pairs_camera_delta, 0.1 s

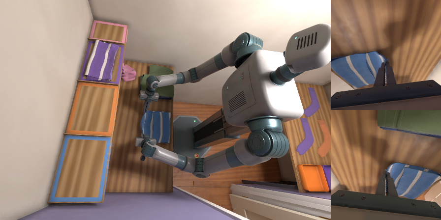R -155 5 1196, -28 72 63, 95 11 29, 4. L -163 183 1127, -27 -15 95, -95 -11 -28, 4. Base. Camera 1202, 17 -34 -92

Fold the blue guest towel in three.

R: position x=+24 y=-5 z=-15 rotation rx=+0.0 ry=-5.4 rz=+2.0 grip=-4 | L: position x=+25 y=-5 z=-15 rotation rx=+0.0 ry=-5.4 rz=+2.0 grip=-4 | base forward=+0 left=+0 turn_left=+0.0
